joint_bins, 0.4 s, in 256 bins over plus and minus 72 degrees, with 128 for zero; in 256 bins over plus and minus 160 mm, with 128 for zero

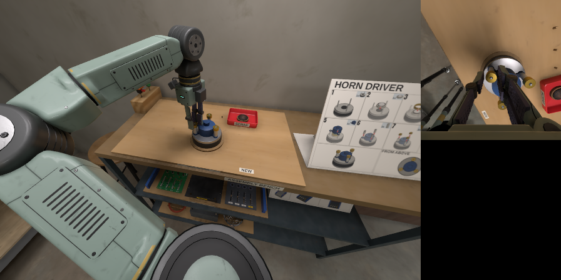R joints -69 115 72 105 61 100 -103, 653 68 116, 0 0 -100, 86 -51 0, 27. Torso joints 553. Base. Camera 238 1 436, 71 1 -70, 2 -100 0

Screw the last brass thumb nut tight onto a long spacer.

127 130 129 128 127 126 60 58 129 128 128 128
